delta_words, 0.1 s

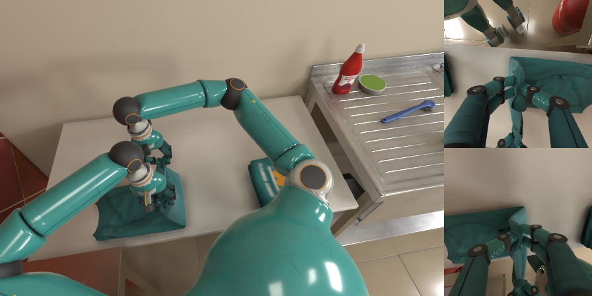R -197 687 464, 15 99 3, 97 -15 18, 0, tips 0 -8 144, 12 9 146, -12 9 146. L -171 688 324, 15 99 2, -97 15 -18, 3, tips 0 9 143, 12 -10 145, -12 -10 145. Base. Camera 842, 0 80 60, 100 0 0

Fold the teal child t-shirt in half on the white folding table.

R right 0 close 1t500509496i500492497m500492497 L right 0 close 3t500492497i500507497m500508497 B522531501
